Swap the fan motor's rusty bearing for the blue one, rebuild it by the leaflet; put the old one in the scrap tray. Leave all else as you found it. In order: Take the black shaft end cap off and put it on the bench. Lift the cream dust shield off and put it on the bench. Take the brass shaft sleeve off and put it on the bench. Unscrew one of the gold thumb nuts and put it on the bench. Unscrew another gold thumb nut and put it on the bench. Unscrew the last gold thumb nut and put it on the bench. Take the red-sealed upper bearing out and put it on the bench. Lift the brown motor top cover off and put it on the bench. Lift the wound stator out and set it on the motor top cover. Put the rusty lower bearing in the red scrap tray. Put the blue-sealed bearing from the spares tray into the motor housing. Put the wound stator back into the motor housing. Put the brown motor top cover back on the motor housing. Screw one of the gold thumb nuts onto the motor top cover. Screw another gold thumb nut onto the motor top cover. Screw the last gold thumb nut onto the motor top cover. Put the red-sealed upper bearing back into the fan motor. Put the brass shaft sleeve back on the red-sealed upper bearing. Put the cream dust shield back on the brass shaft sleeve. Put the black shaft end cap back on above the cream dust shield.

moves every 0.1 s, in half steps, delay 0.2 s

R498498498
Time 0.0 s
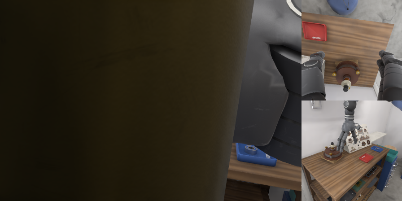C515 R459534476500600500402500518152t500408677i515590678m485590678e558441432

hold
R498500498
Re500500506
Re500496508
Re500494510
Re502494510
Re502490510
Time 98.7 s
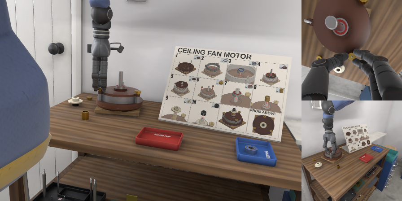C515 R455562518500600499519499402012t500479676i515514677m485513678e519420447

R497498499502396499500
R497498499500398500500
R497498499500398500500e456468496
R497498499500396500500
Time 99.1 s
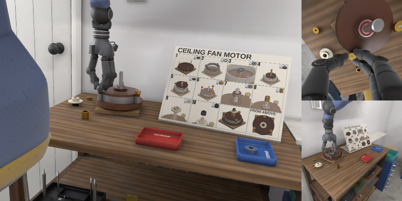C515 R455562518500600500583500444012t500479676i515514677m485513678e511412445

R497498499500394500500t500506498i500495499m500494498
R497498499501396502500t500501500i500499500m500499500
R499498498501412502500t500499500i500501500m500501500
R497498499500486500500t500498500i500502500m500502500
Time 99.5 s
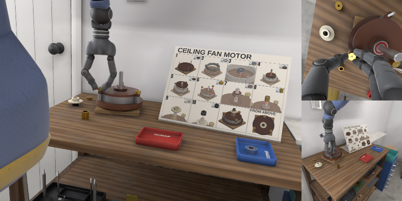C515 R454562518500600499595500531012t500479676i515514677m485513678e498402443

R497498499500566500500t500497500i500504500m500504500
R497500499500600500500t500495500i500507500m500507500e559548514
R499500498500604500500t500497500i500508500m500510499
R498498497502602499500t500499500m500508499
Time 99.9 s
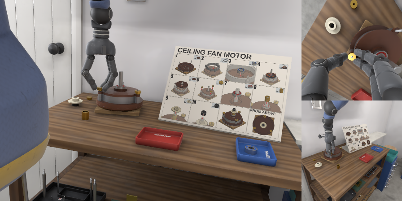C515 R454562518500600500597500523018t500476676i515517677m485517678e504405444

R496496498499602498500m500504500
R496496498499604498500
R497498499500602500500e531544509
R497498499502602499500
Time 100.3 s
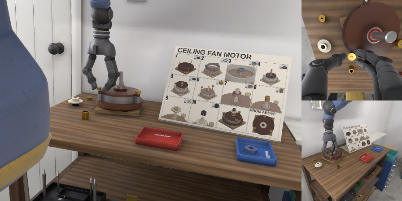C515 R455562518500600500590500456028t500474676i515524678m485525678e512412445

R497498499499600498500
R497498499500602500500
R496500498500600500500e523544507
R499498498499598498500
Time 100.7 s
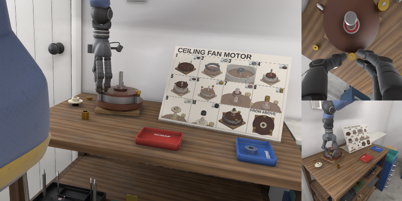C515 R455562518499600500522500403028t500474676i515524678m485525678e522424447

R496496498499598498500
R496498498500596500500e517540506
R497498499500596500500
R497498499500598500500
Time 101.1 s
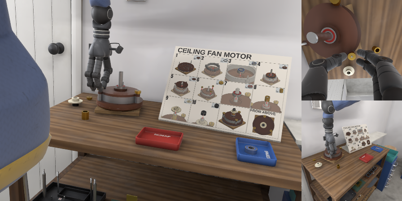C515 R455562518500600500449500414028t500474676i515524678m485525678e527432447

R497500499499598498500e513542506
R496500498499598498500
R496498498502596499500e509534504
R498498497500598500500
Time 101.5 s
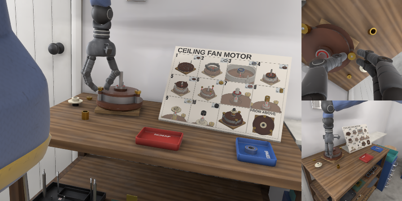C515 R455562518500600500404500472028t500474676i515524678m485525678e530440448

R499496498500598500500
R497498499500598500500e503532505
R497498499499596498500
R497498499499598498500t500504500i500496500m500495500
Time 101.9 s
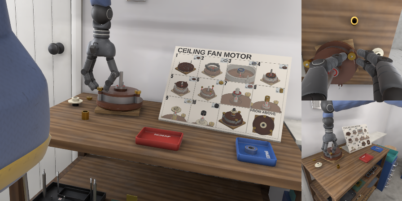C515 R455562518500600500410500545028t500474676i515524678m485525678e533447448

R497498499500598500500
R497498499500596500500t500504500m500495500e504528502
R498498497500596500500t500499500i500496500m500495500
R496496498502594499500m500495500
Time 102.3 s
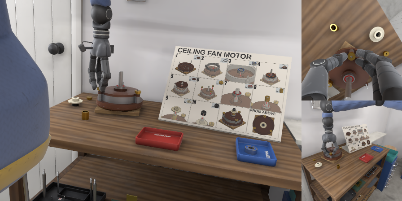C515 R455562518500600500457500590023t500476676i515521678m485521678e534452449

R497498499502568499500i500496501m500495500
R497500499500530500500i500496500m500495500
Ri500496500m500495500
Ri500495500m500499500
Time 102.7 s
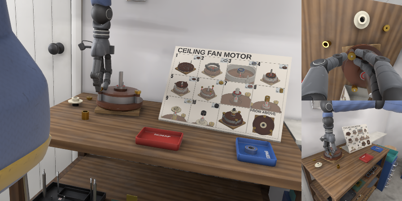C515 R455562518500600500520500598019t500476676i515518678m485516678e535457449

Ri500495500
Ri500499500m500498499
Rt500503499i500498498m500495498
R496498498500474500500t500508497i500495497m500492497
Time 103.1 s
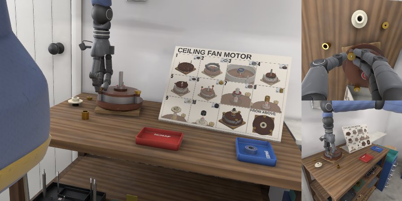C515 R455562518500600500523500597016t500475676i515514679m485514678e535458449

R498496497500436500500t500510497i500493497m500491497e494482501
R498496497500412500500t500507498
R496496498500406500500t500508498i500493497m500492497
R496496498500404500500t500509497i500492497m500491497e491474501
